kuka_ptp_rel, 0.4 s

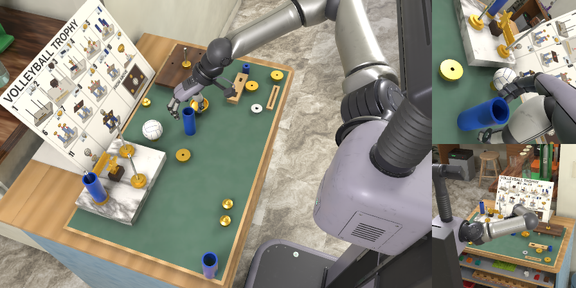R joints 125 67 40 111 -86 -33 4, 494 -197 95, 0 0 -100, 82 58 0, 50, tips 13 8 105, 20 70 105, 5 71 105, -8 34 55. Torso joints 742. Base. Camera 207 372 866, 19 -53 -83, -94 -33 -1

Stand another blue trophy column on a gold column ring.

PTP_REL {A1 -0.03, A2 -0.25, A3 -0.12, A4 0.21, A5 -0.45, A6 0.24, A7 0.67}
GRIP(35.0)
SET_thumb({thumb_x 0.1, thumb_y 3.3, thumb_z 0.0})
SET_index({index_x 0.0, index_y -4.6, index_z 0.0})
SET_middle({middle_x 0.0, middle_y -4.6, middle_z 0.1})
